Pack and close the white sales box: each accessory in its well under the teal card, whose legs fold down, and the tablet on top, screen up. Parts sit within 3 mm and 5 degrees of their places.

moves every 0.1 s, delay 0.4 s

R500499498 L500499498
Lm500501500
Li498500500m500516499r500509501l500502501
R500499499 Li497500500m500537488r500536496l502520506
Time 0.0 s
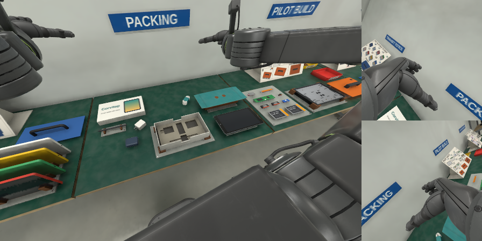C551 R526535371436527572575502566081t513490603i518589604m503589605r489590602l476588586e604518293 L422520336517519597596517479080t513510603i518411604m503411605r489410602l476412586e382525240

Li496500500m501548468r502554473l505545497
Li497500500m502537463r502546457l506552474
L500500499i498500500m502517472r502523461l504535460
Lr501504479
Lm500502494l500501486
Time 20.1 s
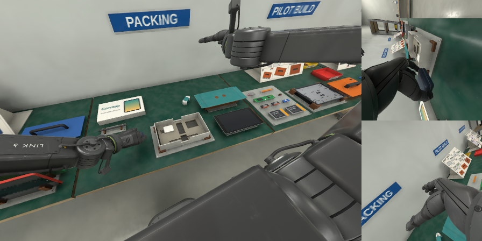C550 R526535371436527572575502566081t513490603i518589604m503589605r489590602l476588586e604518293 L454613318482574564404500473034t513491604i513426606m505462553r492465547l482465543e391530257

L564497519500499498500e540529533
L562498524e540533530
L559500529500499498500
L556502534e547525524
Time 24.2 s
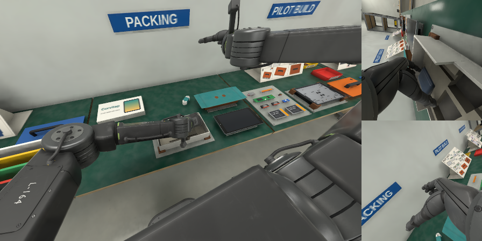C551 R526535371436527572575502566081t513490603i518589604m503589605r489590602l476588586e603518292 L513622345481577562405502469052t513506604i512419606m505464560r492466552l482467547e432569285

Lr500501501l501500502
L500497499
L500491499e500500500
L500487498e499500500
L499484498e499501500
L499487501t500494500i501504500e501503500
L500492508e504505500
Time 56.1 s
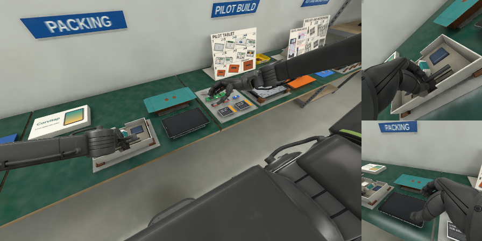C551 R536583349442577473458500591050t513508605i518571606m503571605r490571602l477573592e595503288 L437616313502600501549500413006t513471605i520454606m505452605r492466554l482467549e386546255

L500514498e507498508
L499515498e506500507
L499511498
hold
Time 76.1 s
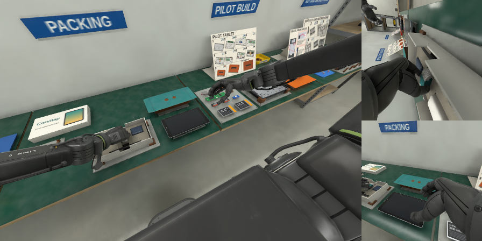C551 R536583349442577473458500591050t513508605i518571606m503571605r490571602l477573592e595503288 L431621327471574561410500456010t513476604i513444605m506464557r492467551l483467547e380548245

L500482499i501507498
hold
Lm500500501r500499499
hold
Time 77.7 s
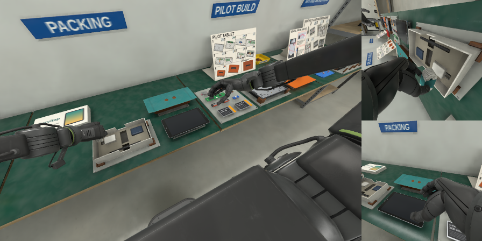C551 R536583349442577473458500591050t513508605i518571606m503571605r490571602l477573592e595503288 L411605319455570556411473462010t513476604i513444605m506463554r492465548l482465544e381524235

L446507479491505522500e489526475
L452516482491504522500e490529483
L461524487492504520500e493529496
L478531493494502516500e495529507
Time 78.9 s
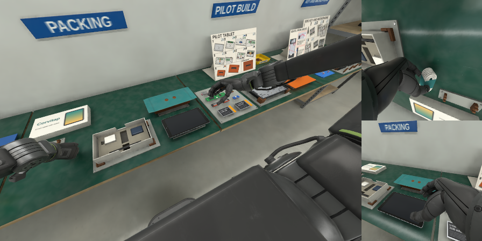C551 R536583349442577473458500591050t513508605i518571606m503571605r490571602l477573592e595503288 L377620307429549550436425483010t513476604i512444605m506462553r492464547l482465543e373543222

Li501506499r500501501l500500501
L500501499t500494498
L500504499
L500506499e499507499
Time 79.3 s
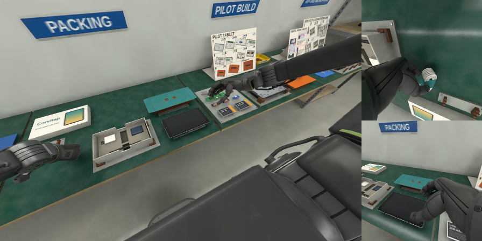C550 R536583349442577473458500591050t513508605i518571606m503571605r490571602l477573592e595503288 L378621307428549550436425483011t512476604i513444605m506462552r492464547l482465543e373545223

L500506499e499511498
L500505499e499510498
L500504499e499509498
Lt500497499i500503499
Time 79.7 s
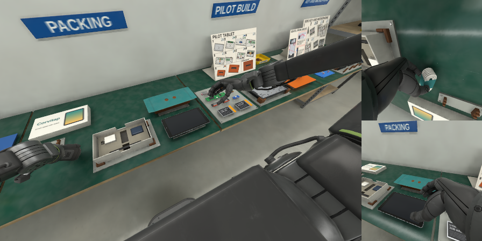C550 R536583349442577473458500591050t513508605i518571606m503571605r490571602l477573592e595503288 L377622307428549550437425483010t512476604i513443605m506463554r492465548l482465544e373545223

Lt501500500i500501500
Lt500501500i500499500
Lt500502500i500498500
Lt499502500i500498500
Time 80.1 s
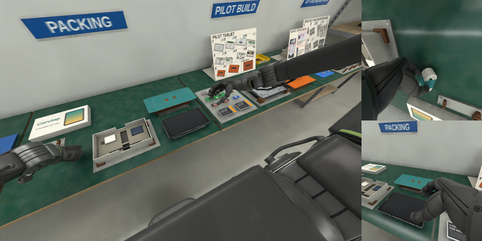C550 R536583349442577473458500591050t513508605i518571606m503571605r490571602l477573592e596503288 L377624307428549549436425483010t512476604i513443605m506463554r492465548l482465544e373549222

Lt500503500i500497500
Lt500503500i500498500m500500502r500500502l500500501
Lm500500505l500502502
L502499499t500503500i500499500l500501502
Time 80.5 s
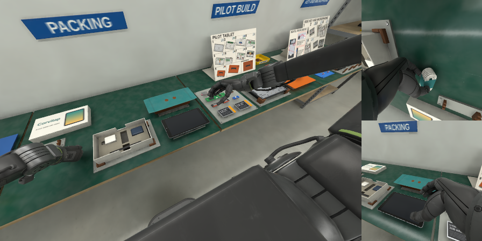C551 R536584349442577473458500591050t513508605i518571606m503571605r490571602l477573592e596503289 L377625307428549550436425483013t512478604i513441605m506463554r492465548l482465544e373550222

L504497500m500501504r500500502
L506494501t501503500i500498500m500501503l500500501
L507492501l500500501
L508491501t501504501i500496500m500500502r500500502l500500501
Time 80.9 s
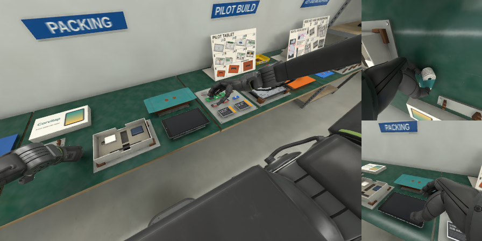C550 R536584349442577473458500591050t513508605i518571606m503571605r490571602l477573592e596503289 L377625307428549550436425483017t512481604i513439605m506463557r492465550l481466545e373550222

L509491502l500500501
L508492501501500497500t500505500i500495500l500500501
L504494500502500492500t500505500i500495500m500500501r500500502l500500501
L500496497504500486500r500501503l501501503
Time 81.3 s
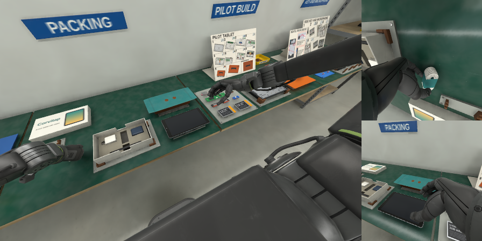C551 R536584349442577473458500591050t513508605i518571606m503571605r490571602l477573592e596503289 L379623308428549550436425483020t513483604i513437606m506464561r492465551l481466547e373550223

L497496496505500482500t500503500
L497497495506501479500r500501501
L496497495506501478500
L496497496507500477500
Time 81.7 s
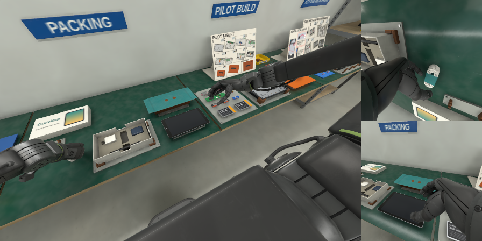C551 R536584349442577473458500591050t513508605i518571606m503571605r490571602l477573592e596503289 L381621308431552550433428482028t513489605i513432606m506464562r492465554l481466548e373549222

L495496496507500477500
L495497496507500478500
L495497495507500478500
L495497495507500478500
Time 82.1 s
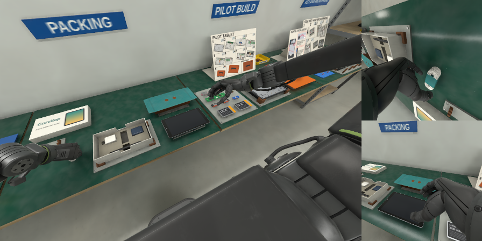C550 R536584349442577473458500591050t513508605i518571606m503571605r490571602l477573592e596503289 L381621307445564554418446479031t513491605i513430606m506464562r492466555l482467550e372549215

L496497495507500477500
L496497496507500478500
L496498497506500480500
L497498498505500485500
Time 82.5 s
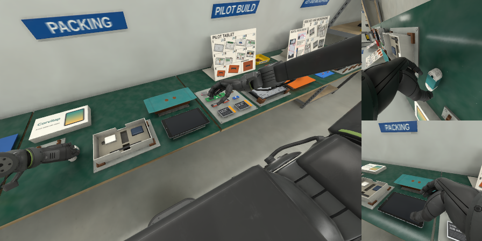C550 R536584349442577473458500591050t513508605i518571606m503571605r490571602l477573592e596503289 L380620306461571558408470476031t513491605i513430606m506464562r492466555l482467550e372551209

hold
hold
hold
hold
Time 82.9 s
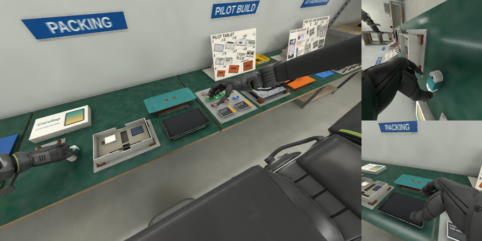C550 R536584349442577473458500591050t513508605i518571606m503571605r490571602l477573592e596503289 L379620305479575563403494475031t513491605i513430606m506464562r492466555l482467550e373555206

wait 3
L501499499
hold
L501499499
hold
hold
L500507503
L500515506
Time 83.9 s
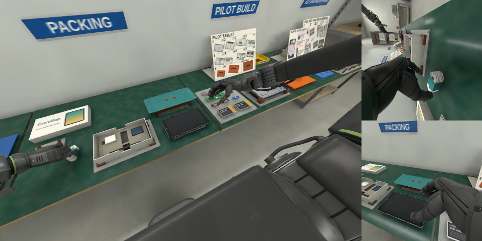C550 R536584349442577473458500591050t513508605i518571606m503571605r490571602l477573592e596503289 L379620305483574565403500475031t513491605i513430606m506464562r492466555l482467550e373557205

L499520507
L499519506500499500500
L499512504
hold
L501501500501500500500
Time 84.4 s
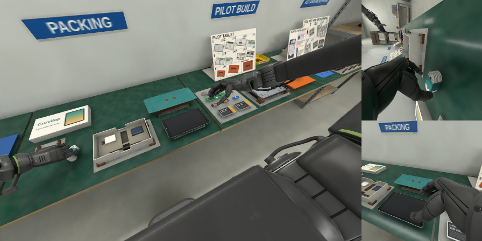C550 R536584349442577473458500591050t513508605i518571606m503571605r490571602l477573592e596503289 L379622306483574565403500475031t513491605i513430606m506464562r492466555l482467550e373557207

Lt500497500i500502500
Lt500491500i500508500
Lt500488500i500511500
Lt500488500i500512500
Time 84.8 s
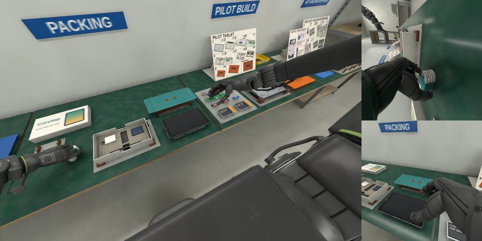C550 R536584349442577473458500591050t513508605i518571606m503571605r490571602l477573592e596503289 L379626308483575564403500474031t513491605i513430606m506464562r492466555l482467550e373560210

Lt500498499i500503499
Lt501494498i501508498m500500499r500500499l500500499
Lt501488496i502513496m500500497r500500497l500500498
Lt501484496i502516496l501500498
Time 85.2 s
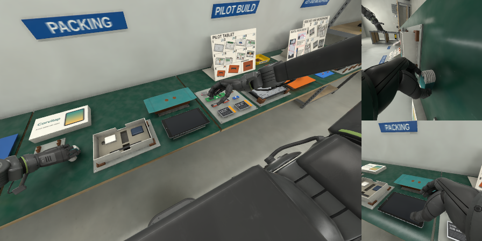C550 R536584349442577473458500591050t513508605i518571606m503571605r490571602l477573592e596503289 L379626308483574565403500474018t513482605i513439606m506464562r492466555l482467550e373560210

Lm500500497l501500498
Lm500500497r500500498l501499498
Lr500500498
Lt501485496m500500497r500500498l500500498
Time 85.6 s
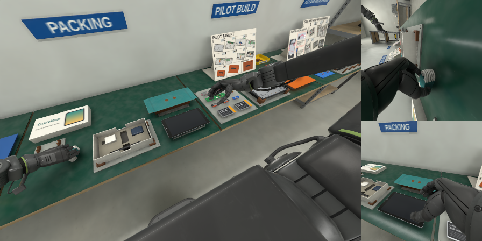C550 R536584349442577473458500591050t513508605i518571606m503571605r490571602l477573592e596503289 L379626308483574565403500474014t513480604i513442605m506464560r492466554l482467549e373560210

L500498499
L500492499m500500497r500500498l500500498
L500484499
L500476499
L501474499m500499499r500499498l500499498
L500480499
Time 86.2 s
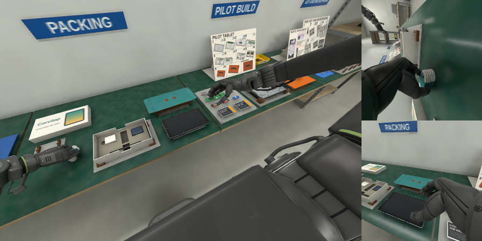C550 R536584349442577473458500591050t513508605i518571606m503571605r490571602l477573592e596503289 L379626308483574565403500474014t513480604i513442605m506464556r492466551l482467546e373560210

hold
L500495500
Lm500499499r499499499l500499500
hold
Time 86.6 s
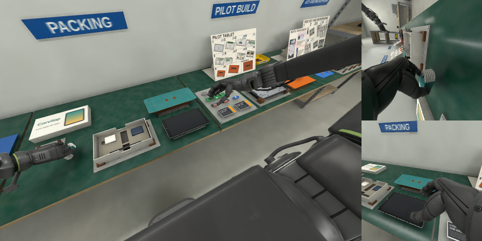C550 R536584349442577473458500591050t513508605i518571606m503571605r490571602l477573592e596503289 L379619308483574565403500474014t513480604i513442605m506463554r492466548l482466544e373558208

hold
L511490503500499500500
L523481508500498500500
L541478514500496500500
L554481519500495500500
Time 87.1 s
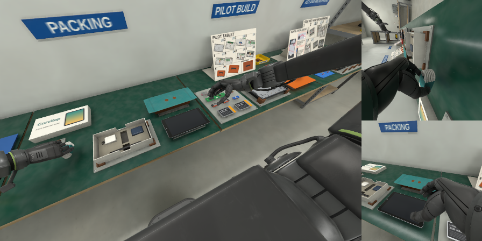C550 R536584349442577473458500591050t513508605i518571606m503571605r490571602l477573592e596503289 L379618308483574565403500474015t513480604i513442605m506462553r491465547l482465543e373557207

L564486523500494499500
L567490525500493499500
L567494524500493499500
L566496522501494499500e503496543
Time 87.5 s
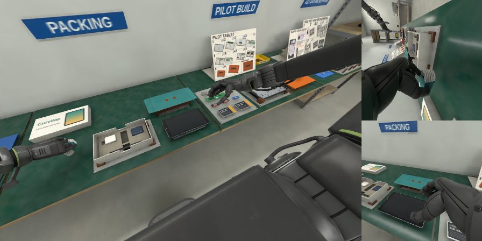C550 R536584349442577473458500591050t513508605i518571606m503571605r490571602l477573592e596503289 L384614310481574564404500472015t513480604i513442605m506462552r491464547l482465543e373555208

L563499520501495499500
L560501520501494499500
L552505519502494499500
L544509516502495499500
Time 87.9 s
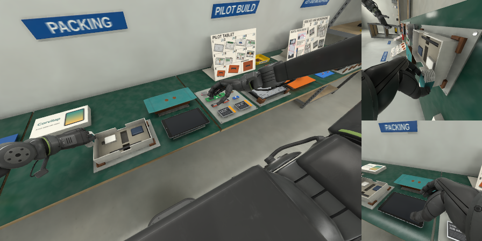C550 R536584349442577473458500591050t513508605i518571606m503571605r490571602l477573592e596503289 L404611318476575562406499465015t513480604i513442605m506462552r491464547l482465543e373550218

L530515511
L517521506
L507519502
hold
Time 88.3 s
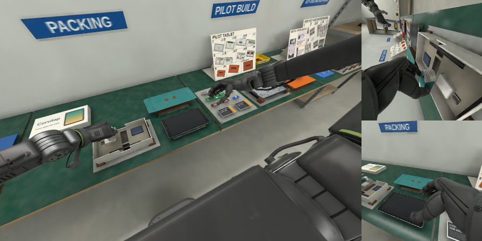C550 R536583349442577473458500591050t513508605i518571606m503571605r490571602l477573592e595503288 L424611324473575560408500460015t513480604i513442605m506462552r491464547l482465543e375555231

L500505498500500500500
L500501498
hold
hold
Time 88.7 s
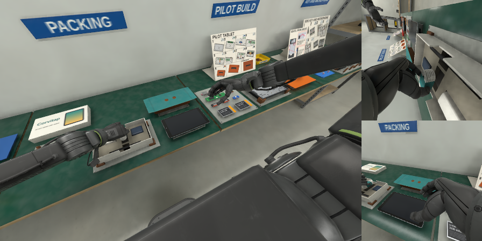C551 R536583349442577473458500591050t513508605i518571606m503571605r490571602l477573592e595503288 L432617327472575560410501457015t513480604i513442605m506462552r491464547l482465543e377563236

hold
hold
hold
L499499499
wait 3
L500500499
L499501499
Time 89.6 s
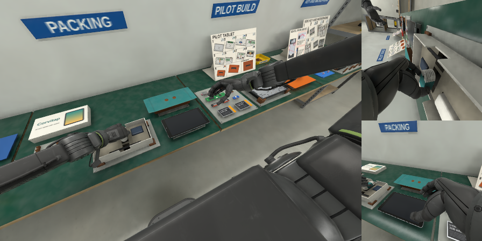C551 R536583349442577473458500591050t513508605i518571606m503571605r490571602l477573592e595503288 L432618327472575560410501457015t513480604i513442605m506462552r491464547l482465543e377564236

L499503499
L499504499
L500506499
L500508499
L500509499
L500509499
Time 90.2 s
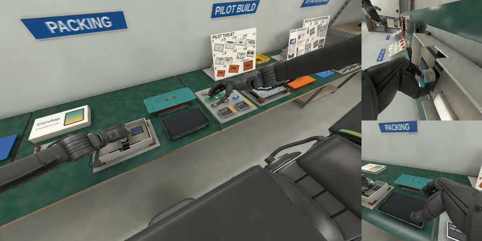C551 R536583349442577473458500591050t513508605i518571606m503571605r490571602l477573592e595503288 L431619327472575560410501457015t513480604i513442605m506462552r491464547l482465543e377564236

hold
L500503499t501489498i501511497
Lt501496499i501504499
Lt500501500i500499500
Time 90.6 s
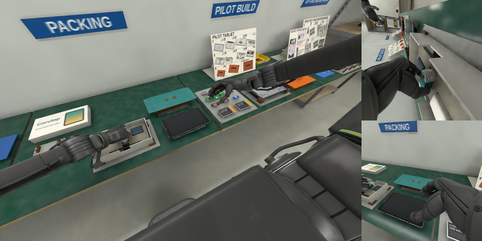C551 R536583349442577473458500591050t513508605i518571606m503571605r490571602l477573592e595503288 L431621327472575560410501457015t513480604i513442605m506462552r491464547l482465543e378566236

Lt501501500
L500501499t501502500i500498500
Lt501502500i500497500
Lt501504500i500495500
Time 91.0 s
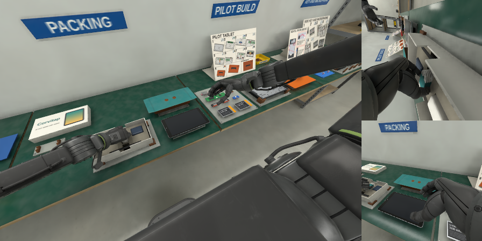C550 R536583349442577473458500591050t513508605i518571606m503571605r490571602l477573592e595503289 L431622327472575560410501457016t512480604i513442605m506462552r491464547l482465543e378567237

Lt501505500
Lt502505500i501495500
Lt502504500
Li501497501
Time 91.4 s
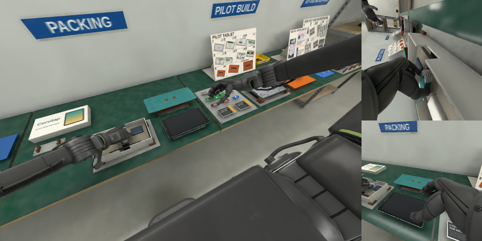C550 R536583349442577473458500591050t513508605i518571606m503571605r490571602l477573592e595503289 L431622327472575561410501457018t512482604i513440605m506462552r491464547l482465543e378567237

Lt502503501
Lt502502501
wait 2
L500500500t502501500i501499500
L500499500t502500500
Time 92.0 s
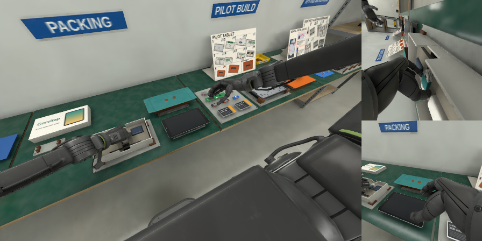C550 R536583349442577473458500591050t513508605i518571606m503571605r490571602l477573592e595503289 L431622327472575561410501457025t512487604i513436605m506462552r491464547l482465543e378567237

L500497500
L500495499t502499500
L500491499i499500500
L500488499t499499500m500501503r500501502l500500501
L500482499500500499500m500502506r500502505l500502504
L500476499m500501507r500500504l500501503
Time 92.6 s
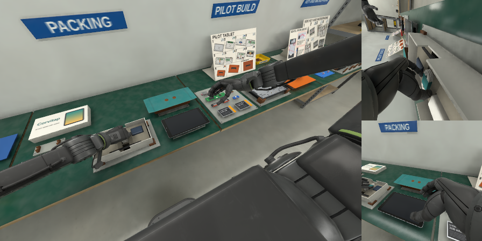C551 R536583349442577473458500591050t513508605i518571606m503571605r490571602l477573592e595503288 L432622327472575560410501457026t514487604i514435605m506462552r491464547l482465543e378566237

L500470499t499500500m500501506r500500503l501502504
L500466499m500500504r500500502l501501503
L500467499i500499500
L500471499m500500502r500500502e498479500
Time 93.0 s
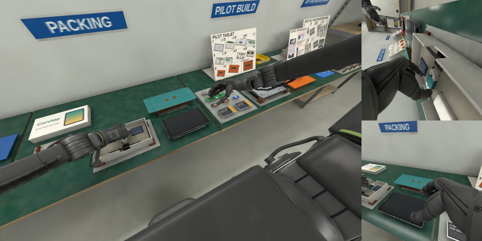C551 R536583349442577473458500591050t513508605i518571606m503571605r490571602l477573592e595503288 L432618327472575560410501457024t513486604i513435605m506463556r491466550l482466545e377564237

L500481499r500500502l500500502
hold
Ll500500501
L500498499r500500501
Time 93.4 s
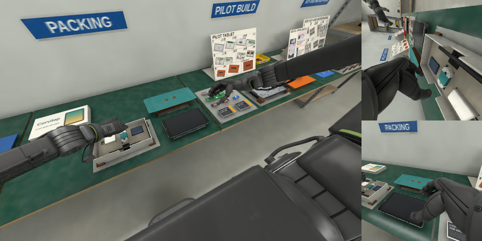C551 R536583349442577473458500591050t513508605i518571606m503571605r490571602l477573592e595503288 L432607327473575560410501457024t513486604i513435605m506464561r491466553l482467549e376558236

hold
hold
Rt500499500i500501500m500499500
Rt500495500i499505500m500490496r500494499l500499500
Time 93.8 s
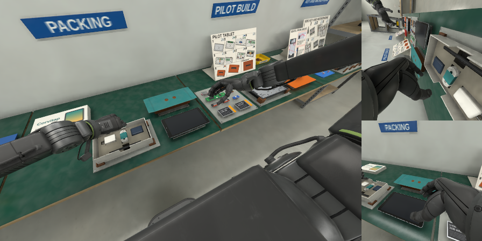C551 R536583349442577473458500591050t513508605i518571606m503571605r490571602l477573592e595503288 L432604327473575560410501457024t513486604i513435605m506464562r491466555l482467550e376554236

Rt500489500i497512500m501475484r500477490l502485500
Rt500484499i496516498m501469468r502464470l505465488
Rt500485499i496513498m501476465r502470458l506461468
Ri498507498l503475460
Rl501493470
Rm501499495
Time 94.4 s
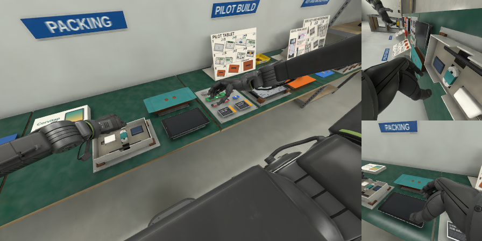C551 R536583349442577473458500591051t513504605i517576606m504560601r489563600l477570592e595503288 L432604327473575560410501457024t513486604i513435605m506464562r491466555l482467550e376554236

Rm500500496r500500498
Rr500500498l500500499
R500499500500502501500l500500499
R501497503498505504500r500500498
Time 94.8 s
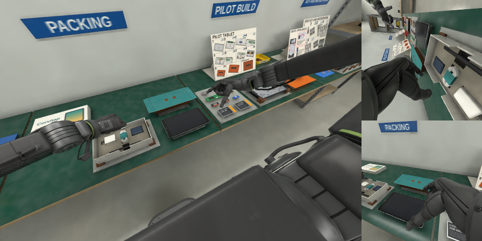C551 R536583349442577473458500591060t513490603i513588604m505536566r492534559l482532554e595503288 L432604327473575560410501457024t513486604i513435605m506464562r491466555l482467550e376554236

R502494508496510508500
R504492514493516514500
R506490520489523519500
R509489525485529525500
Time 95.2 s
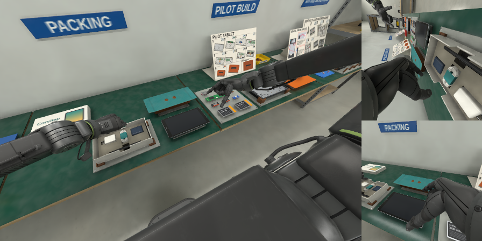C551 R536583349441576473459500591059t513489603i513586605m505536563r492533557l482532551e595503288 L432604327473575560410501457024t513486604i513435605m506464562r491466555l482467550e376554236

R513489531481534531500
R517491535477538537500
R520495539471540543500
R523502541465541549500
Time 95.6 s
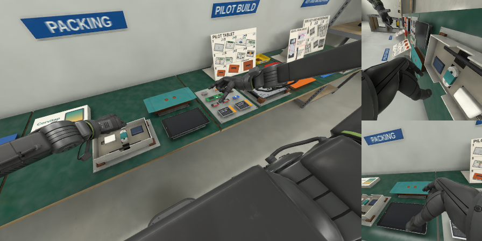C551 R537580354426564480476503597059t513489603i513586605m505536563r492534556l482532550e599506287 L432604327473575560410501457024t513486604i513435605m506464562r491466555l482467550e376554236

R523511542459542555500
R520522541454541560500e518567508
R511532539450538565500e513572511
R499538536448534569500e505574517
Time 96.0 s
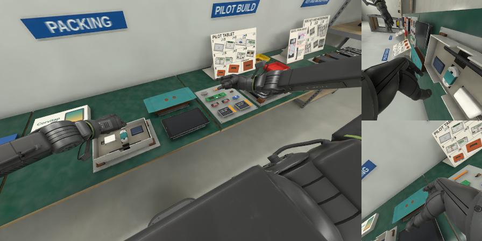C550 R542576367403525504511528595059t513489603i513586605m505536563r492534556l482532550e607517286 L432604327473575560410501457024t513486604i513435605m506464562r491466555l482467550e376554236

R487538534448529571500
R477531535452525571500
R474520537458524570500
R477507540466525566500e475546530
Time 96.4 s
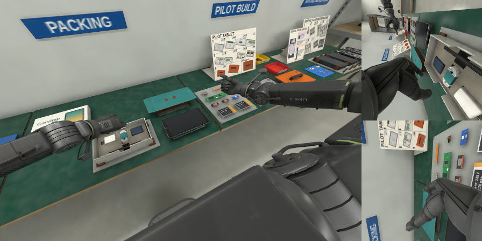C551 R548582382416474548510579561060t513489603i513587605m505536563r492534556l482532550e613536288 L432604328473575560410501457024t513486604i513435605m506464562r491466555l482467550e376554236

R486497543472528561500
R496491545476532555500
R503493543476535549500
R504499537474535543500
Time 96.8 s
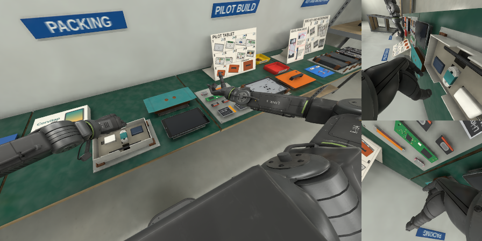C551 R543590395466460585452585521060t513489603i513587605m505536563r492534556l482532550e610558295 L432604327473575560410501457024t513486604i513435605m506464562r491466555l482467550e376554236

R499508528469533538500e467511529
R490515517465529534500e466508528
R477519504461523532500e465506527
R464520493458517530500e465501526
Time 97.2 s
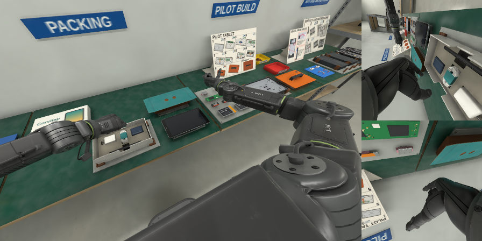C551 R544589410519480596417548526060t513489603i513587605m505536563r492534556l482532550e602567305 L432604327473575560410501457024t513486604i513435605m506464562r491466555l482467550e376554236

R453517482456511530500e466495525
R446511475456509531500e467491523
R444504470457510535500e470486521
R448497470458517539500e474480519
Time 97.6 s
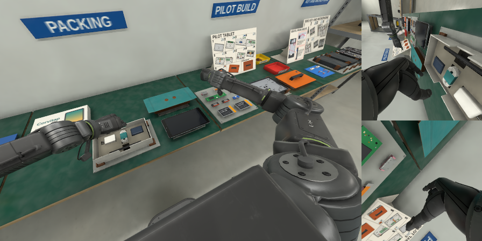C551 R542596416547529584412527540060t513489603i513587604m505536563r492534556l482532550e592570314 L432604327473575560410501457024t513486604i513435605m506464562r491466555l482467550e376554236

R459491475460526540500e480477515
R473488484465533537500e487477510
R486487493471535532500e493478506
R495488499477534527500e497480504
